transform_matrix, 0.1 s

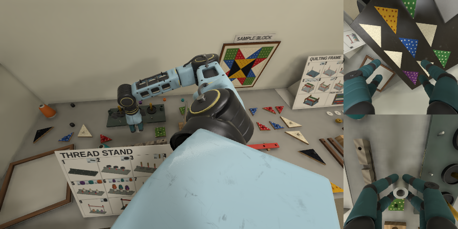R 401 -319 59, 0 0 -100, 60 -80 0, 6, tips 19 -12 130, 19 11 130, -19 10 130, -19 -10 130. L 434 316 313, 0 0 -100, 13 99 0, 80, tips 18 48 131, 19 -48 131, -19 -49 131, -19 48 131. Base. Head -64 52. Camera 86 -67 636, 27 -55 -79, -90 -44 0
right matrix: 0.797 0.604 0.001 0.401 0.604 -0.797 0.000 -0.319 0.001 0.000 -1.000 0.059; gripper: 0.006; thumb: 0.019 -0.012 0.130; index: 0.019 0.011 0.130; middle: -0.019 0.010 0.130; ring: -0.019 -0.010 0.130
left matrix: -0.992 0.127 0.001 0.434 0.127 0.992 -0.002 0.316 -0.002 -0.002 -1.000 0.313; gripper: 0.080; thumb: 0.018 0.048 0.131; index: 0.019 -0.048 0.131; middle: -0.019 -0.049 0.131; ring: -0.019 0.048 0.131
base: 0.000 0.000 0.000
head: -1.111 0.910

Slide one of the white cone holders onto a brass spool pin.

right matrix: 0.797 0.604 0.000 0.402 0.604 -0.797 0.000 -0.319 0.000 -0.001 -1.000 0.063; gripper: 0.000; thumb: 0.019 0.001 0.124; index: 0.019 -0.008 0.120; middle: -0.019 -0.011 0.120; ring: -0.019 0.008 0.121
left matrix: -0.992 0.127 0.001 0.434 0.127 0.992 -0.001 0.316 -0.001 -0.001 -1.000 0.313; gripper: 0.081; middle: -0.019 -0.048 0.131
